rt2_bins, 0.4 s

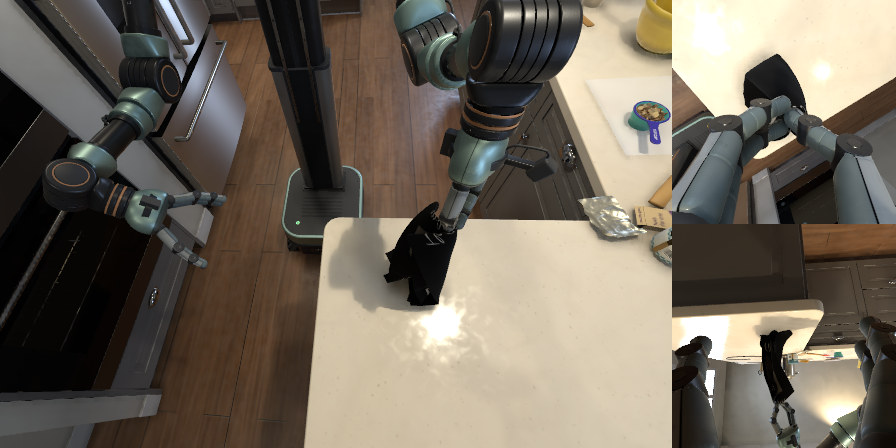R 592 -91 1048, 0 74 -67, -100 0 0, 126, tips 0 -75 146, 12 74 147, -12 74 147. L 632 366 1182, 27 -5 -96, 83 -49 25, 0, tips 0 9 146, 12 -2 148, -12 -3 146. Camera 859 242 1586, -47 -11 -88, -6 99 -9

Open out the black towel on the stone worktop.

0 128 128 128 128 128 128 0 128 128 128 128 128 128 128 128 128 131 148 129 128 149 125 255 128 128 128 128 128 128 128 128 128
